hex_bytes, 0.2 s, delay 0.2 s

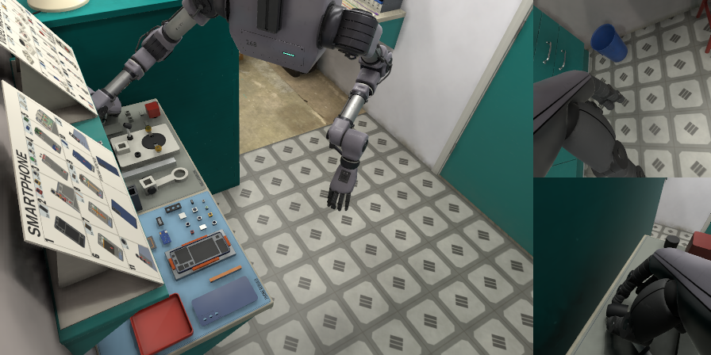R -605 986 1257, -37 87 34, 79 11 60, 6, tips 16 31 124, 22 60 125, 5 45 62, -12 43 55, -28 41 51. L 315 1032 896, 24 94 25, 48 -34 81, 96, tips 15 12 123, 26 -105 124, 5 -106 125, -16 -106 122, -40 -102 103. Base. Camera 1857, 4 73 68, 100 -5 0

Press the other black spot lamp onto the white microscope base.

7E8807830800800800FFF800800800800800800800800800800800800800800800800800800800800800000800800800800800800800800800800800800800800800800800800
